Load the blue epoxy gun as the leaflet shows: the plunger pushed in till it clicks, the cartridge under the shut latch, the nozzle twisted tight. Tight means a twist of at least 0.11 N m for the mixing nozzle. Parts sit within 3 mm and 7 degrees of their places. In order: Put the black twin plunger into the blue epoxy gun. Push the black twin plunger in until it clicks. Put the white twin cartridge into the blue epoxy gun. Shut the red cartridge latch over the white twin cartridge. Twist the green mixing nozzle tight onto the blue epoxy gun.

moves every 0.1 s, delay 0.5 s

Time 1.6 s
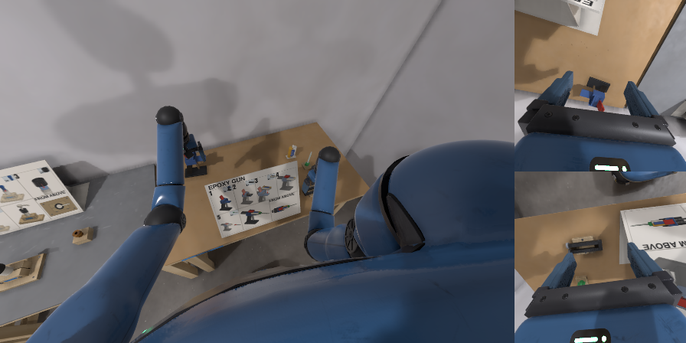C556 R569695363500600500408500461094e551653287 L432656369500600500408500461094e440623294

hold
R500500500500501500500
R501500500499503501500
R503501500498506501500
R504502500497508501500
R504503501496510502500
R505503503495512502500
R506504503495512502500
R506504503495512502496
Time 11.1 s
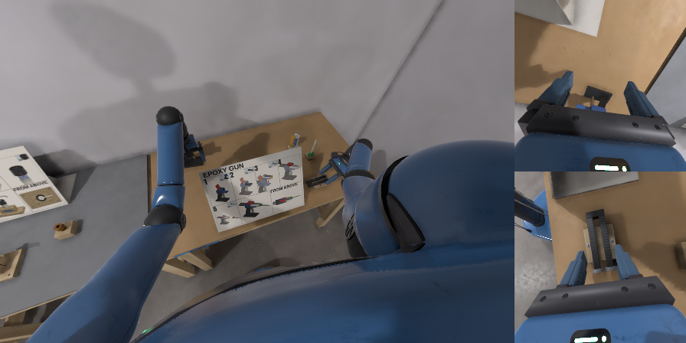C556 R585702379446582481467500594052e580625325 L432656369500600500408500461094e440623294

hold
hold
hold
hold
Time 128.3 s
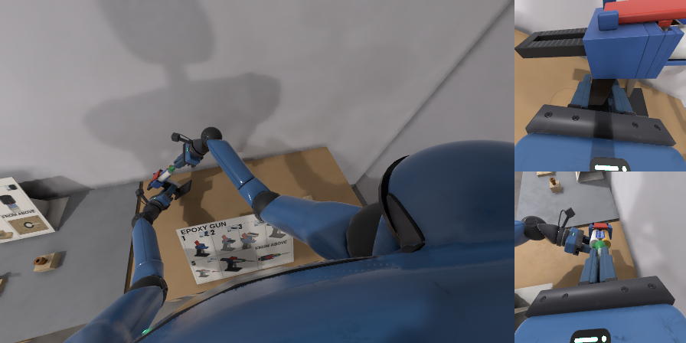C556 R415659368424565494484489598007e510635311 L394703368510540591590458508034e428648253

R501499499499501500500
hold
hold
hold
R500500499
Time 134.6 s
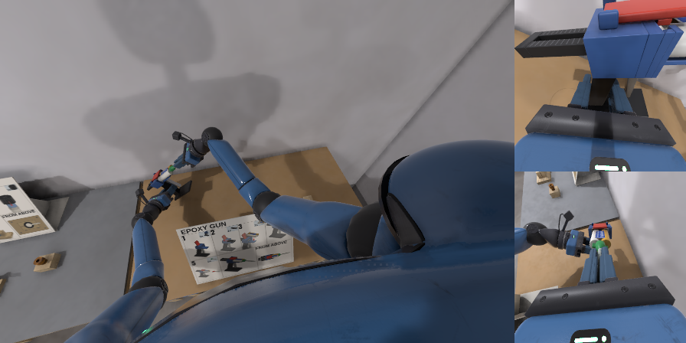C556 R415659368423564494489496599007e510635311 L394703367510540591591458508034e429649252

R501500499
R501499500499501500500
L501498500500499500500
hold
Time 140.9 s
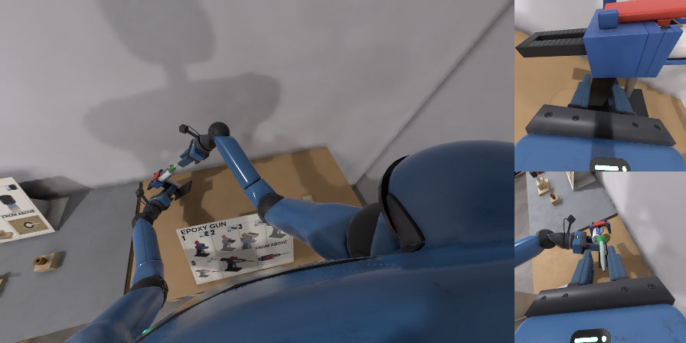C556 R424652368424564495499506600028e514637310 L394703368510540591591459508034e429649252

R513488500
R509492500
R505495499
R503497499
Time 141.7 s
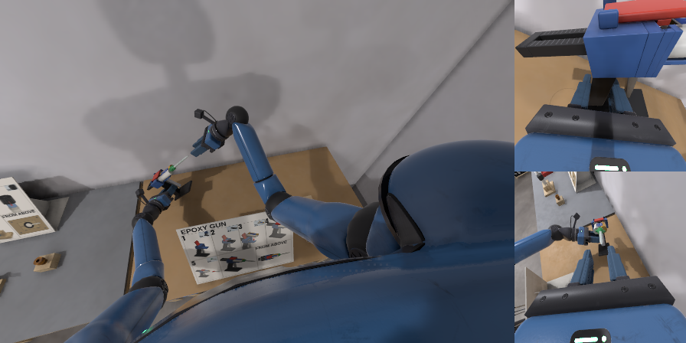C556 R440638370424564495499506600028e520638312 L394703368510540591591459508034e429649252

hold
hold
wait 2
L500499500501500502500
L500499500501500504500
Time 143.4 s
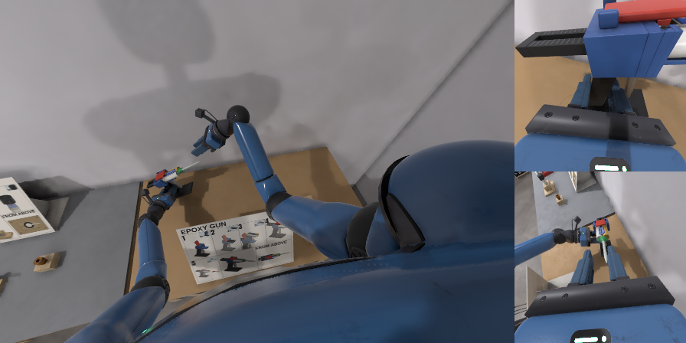C556 R441637370424564495498506600028e520638312 L393705369500537593597478508034e430649253

L500502499500500510500
L500504498500500510500
L499505498500500510500
L500505499500500509500
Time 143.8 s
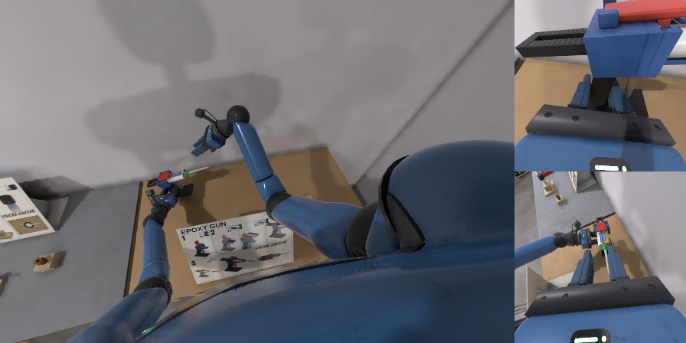C556 R441637370424564495498506600028e520638312 L392706369493536593599495509034e431649252

L500505500500500508500
L500505500500500506500
L499504499500500504500
L499501499500500502500
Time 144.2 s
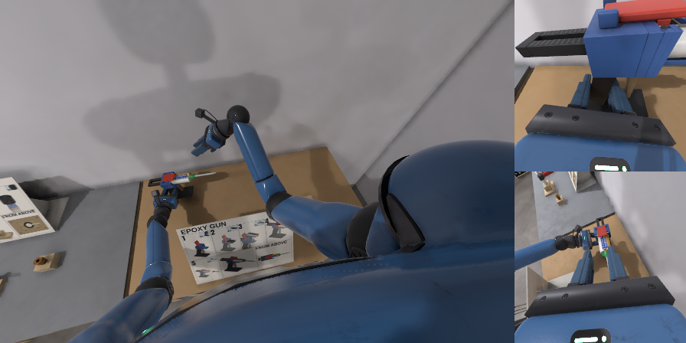C556 R441637370424564495498506600028e520638312 L392708369487535593599512509034e432649252

hold
hold
hold
L501499500
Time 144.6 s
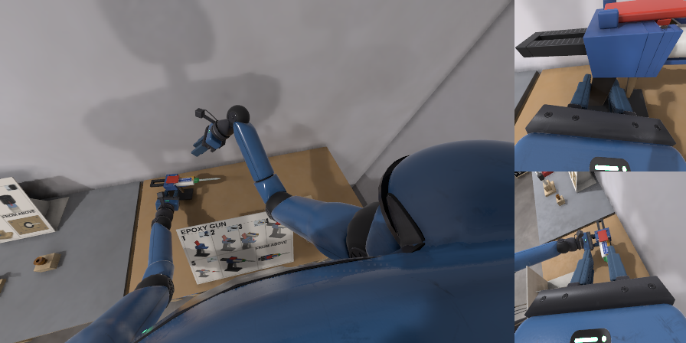C556 R441637370424564495498506600028e520638312 L391712369482534592596525509034e432649254

L501500501
L501501501
L500501500
L500501499
L500500500
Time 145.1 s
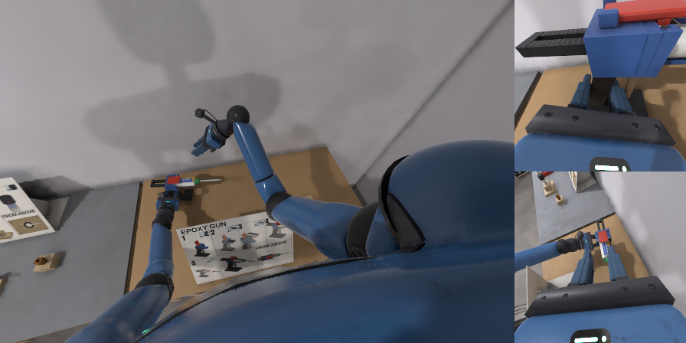C556 R441637370424564495498506600028e520638312 L391712369482534592596527509034e432649254

L501501500
L501502500
L501503500
L500499500
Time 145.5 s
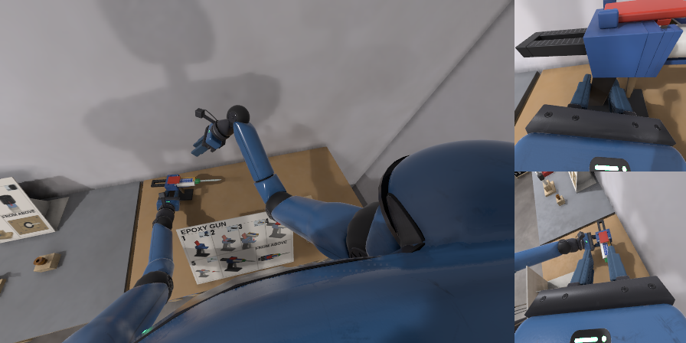C556 R441637370424564495498506600028e520638312 L391713369482534592596527509034e432648255

hold
hold
hold
L501499499
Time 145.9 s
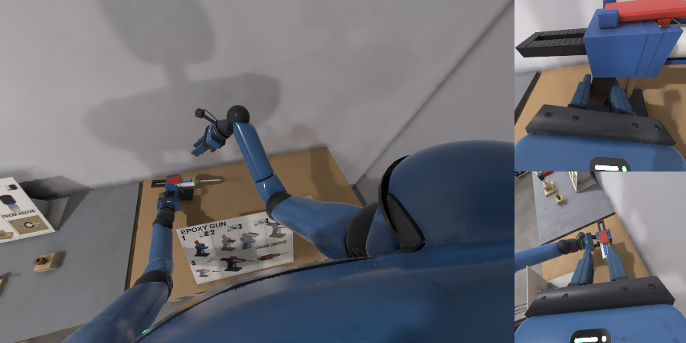C556 R441637370424564495498506600028e520638312 L391713370482533593596527509034e431648256

hold
hold
hold
hold
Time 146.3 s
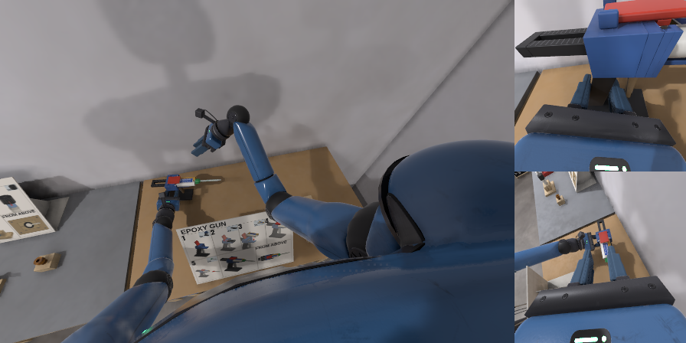C556 R441637370424564495498506600028e520638312 L391713369482534592596527509034e431648256

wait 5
L500500500
hold
hold
L501501500
hold
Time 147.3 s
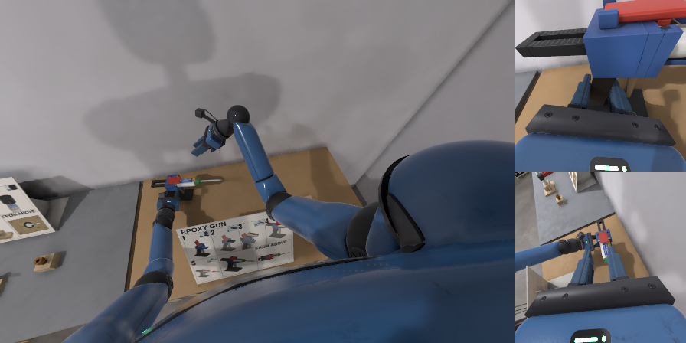C556 R441637370424564495498506600028e520638312 L391713369482534592596527509034e431648256

hold
hold
hold
hold
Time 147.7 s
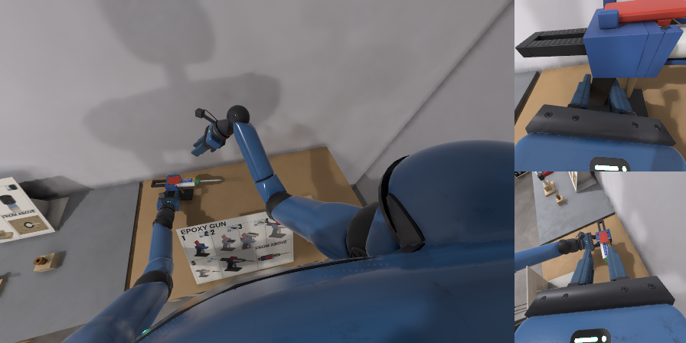C556 R441637370424564495498506600028e520638312 L391713369482534592596527509034e431648256

hold
hold
hold
L500499500
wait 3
L500498499
hold
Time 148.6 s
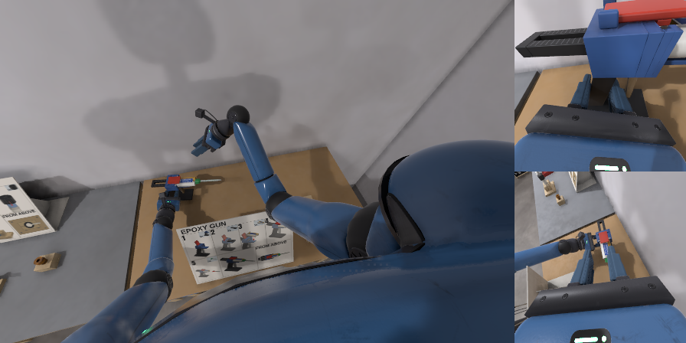C556 R441637370424564495498506600028e520638312 L391713370482534592596527509034e431648257

hold
hold
L501500500500500500515
L500500500500500500506
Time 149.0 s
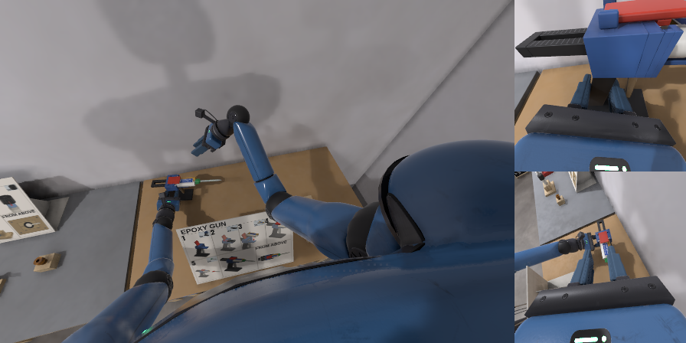C556 R441637370424564495498506600028e520638312 L391713369482534592596527509034e431648256

L500501499
hold
hold
hold
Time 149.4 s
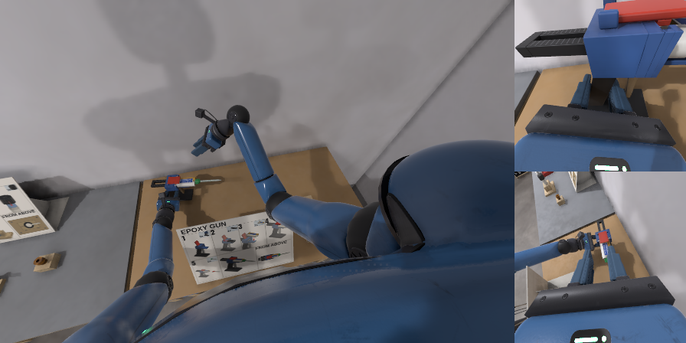C556 R441637370424564495498506600028e520638312 L391713369482534592596527509034e432648255

hold
L500500499
hold
L501499498
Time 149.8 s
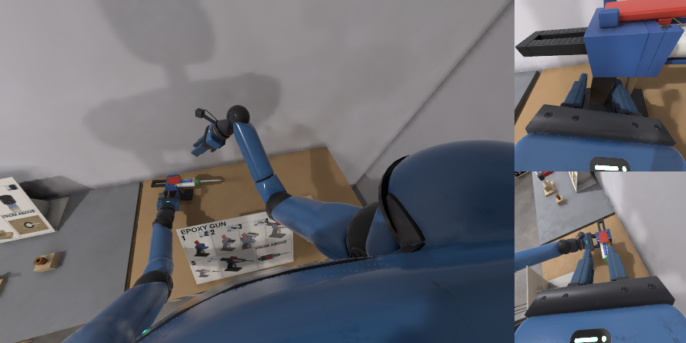C556 R441637370424564495498506600028e520638312 L391713369482534592596527509041e431648256

L501498496
L502497493
L502496489
L503494486
L504492483
L504491481
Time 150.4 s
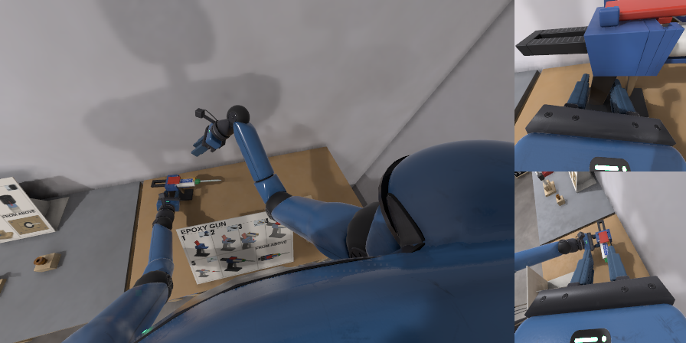C556 R441637370424564495498506600028e520638312 L391713369482534592596527509040e431648256

L504491479
L505491476
L506490474500500500530
L505490475
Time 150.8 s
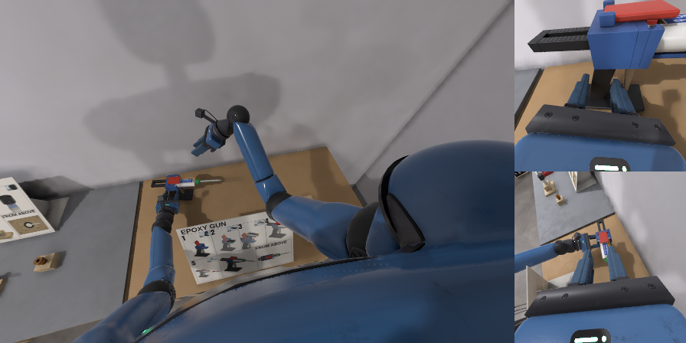C556 R441637370424564495498506600028e520638312 L392712364482534592596527509040e434651249

L504491479
L503494483
L503496487
L502497491
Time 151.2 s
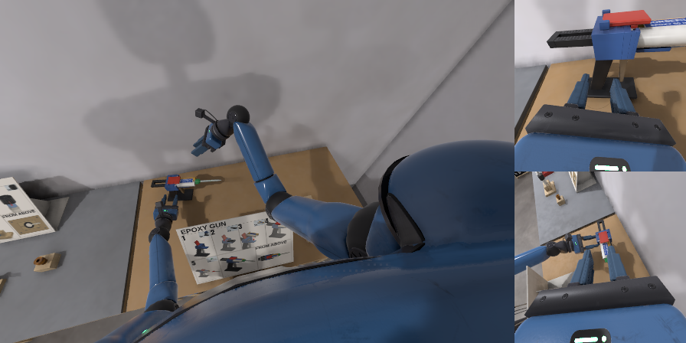C556 R441637370424564495498506600028e520638312 L394708355482534592596527509040e440654237

L501498494
hold
L500499499
hold
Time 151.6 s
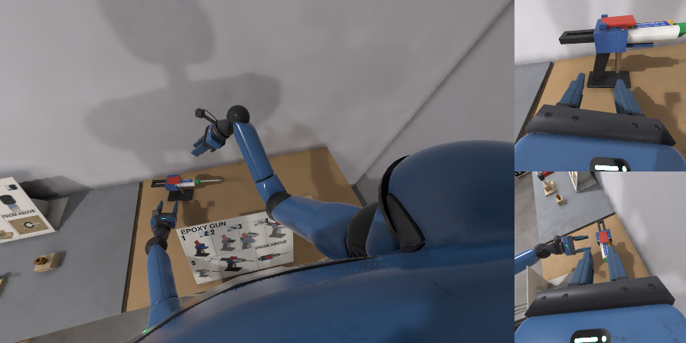C556 R441637370424564495498506600028e520638313 L396704345482535592596527509062e445655228

hold
L500500500
hold
hold
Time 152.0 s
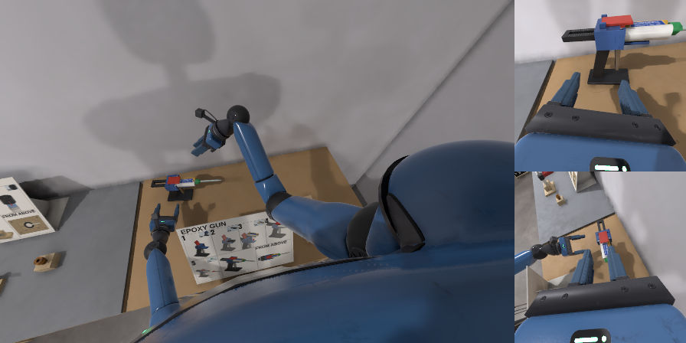C556 R441637370424564495498506600028e520638312 L397704342482535592596527509070e447655225

hold
hold
hold
hold
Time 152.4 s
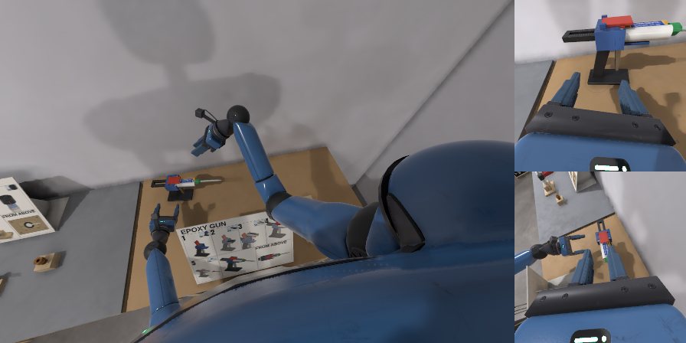C556 R441637370424564495498506600028e520638312 L396704342482534592596527509070e447655225

hold
hold
hold
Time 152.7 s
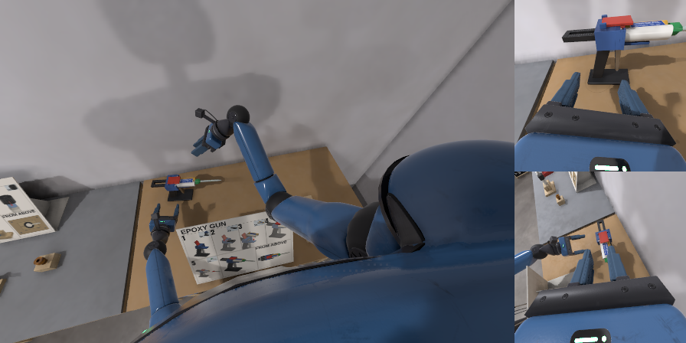C556 R441637370424564495498506600028e520638312 L396704342482534592596527509070e447655225

hold
hold
hold
hold
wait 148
done
